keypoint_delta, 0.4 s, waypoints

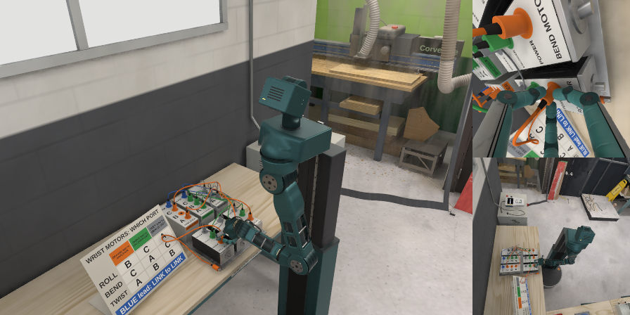R -89 1146 1307, -51 79 34, -14 31 -94, 15, tips 0 -18 151, 10 6 150, -15 9 151. Base. Camera 1252, -1 48 88, 100 2 0

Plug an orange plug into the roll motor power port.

R502498500501499504499501496t500499500i501500500m499500500 B500500500
